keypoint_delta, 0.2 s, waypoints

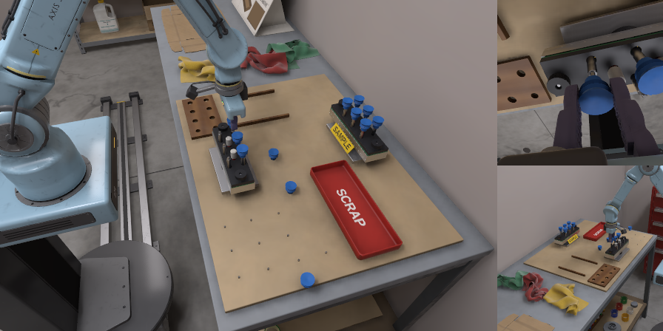R -56 546 686, 0 100 0, 27 0 -96, 25. Base. Camera 683, -1 73 69, 100 2 0

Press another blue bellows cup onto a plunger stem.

R500506500503500490497500509 B500500500
